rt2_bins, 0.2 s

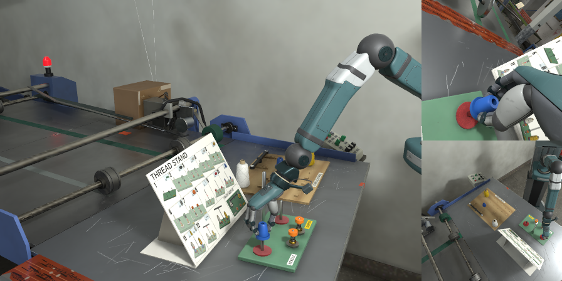R 665 55 92, 0 0 -100, 100 7 0, 21, tips 15 26 124, 24 64 125, 6 61 125. Base. Camera 1011 1162 757, -17 -93 -32, -98 18 -2

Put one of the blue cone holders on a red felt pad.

0 128 128 108 128 128 128 238 128 128 128 128 128 128 128 128 128 128 128 128
